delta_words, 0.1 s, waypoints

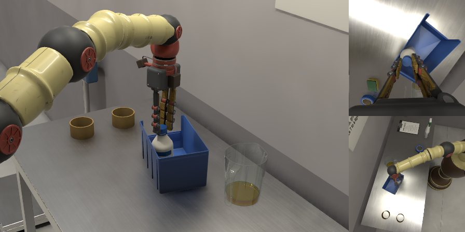R -22 661 1260, -3 100 -3, 60 4 80, 30. Camera 845, 1 45 89, 100 -2 0

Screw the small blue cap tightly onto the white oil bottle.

R left 6 down 33 near 6 tipnear 3 cw 21 tipleft 1 close 12
